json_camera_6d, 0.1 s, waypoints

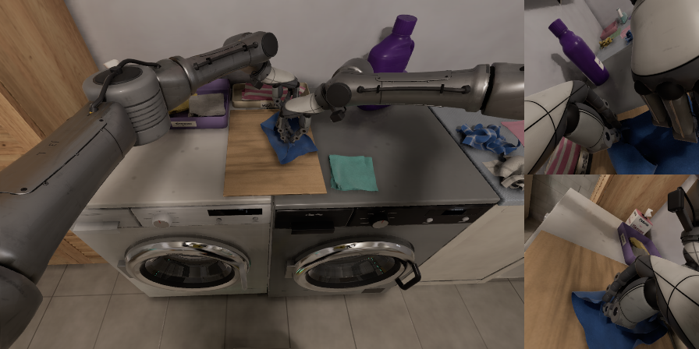R 83 -104 730, -5 63 77, -93 -31 19, 0, tips 18 46 132, 25 61 135, 6 61 134, -11 58 131. L 76 -206 799, 11 62 78, -93 35 -14, 0, tips 18 -45 133, 24 -59 136, 6 -60 135, -11 -54 131. Base. Head 0 49. Camera 547, 0 -65 -76
{"right": {"position": [0.083, -0.104, 0.730], "rotation": [-0.366, 0.707, -0.605, -0.929, -0.314, 0.195], "gripper": 0.000, "thumb": [0.018, 0.046, 0.132], "index": [0.025, 0.061, 0.135], "middle": [0.006, 0.061, 0.134], "ring": [-0.011, 0.058, 0.131]}, "left": {"position": [0.076, -0.206, 0.799], "rotation": [0.359, 0.706, -0.611, -0.927, 0.346, -0.144], "gripper": 0.000, "thumb": [0.018, -0.045, 0.133], "index": [0.024, -0.059, 0.136], "middle": [0.006, -0.060, 0.135], "ring": [-0.011, -0.054, 0.131]}, "base": [0.000, 0.000, 0.000], "head": [0.000, 0.851]}

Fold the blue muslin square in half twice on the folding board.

{"right": {"position": [0.086, -0.106, 0.731], "rotation": [-0.366, 0.706, -0.607, -0.930, -0.304, 0.208], "gripper": 0.000, "thumb": [0.018, 0.056, 0.128], "index": [0.023, 0.053, 0.132], "middle": [0.007, 0.060, 0.134], "ring": [-0.011, 0.058, 0.131]}, "left": {"position": [0.076, -0.206, 0.799], "rotation": [0.360, 0.704, -0.612, -0.927, 0.344, -0.150], "gripper": 0.000, "thumb": [0.020, -0.065, 0.124], "index": [0.022, -0.045, 0.129], "middle": [0.006, -0.052, 0.132], "ring": [-0.011, -0.053, 0.131]}, "base": [-0.001, 0.000, 0.000], "head": [0.006, 0.858]}
